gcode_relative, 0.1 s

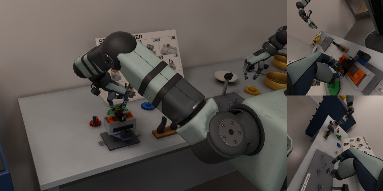R 431 -281 1018, 0 -1 -100, 42 91 -1, 10, tips 12 23 104, 12 56 105, 5 37 62, -8 34 55. L 520 262 947, 1 -1 -100, 9 100 -1, 15, tips 14 -25 104, 21 -53 106, 5 -52 105, -8 -34 53. Base. Camera -292 611 1520, 75 -42 -51, -45 -89 6

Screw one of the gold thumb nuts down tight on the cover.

T2 G91 G1 X-0.4 Y0.0 Z0.1 A0.1 B-0.2 C-11.2 S0.0
T2 M100 (middle) 0.1 1.2 -0.2
T2 M100 (ring) 0.0 0.0 -1.4
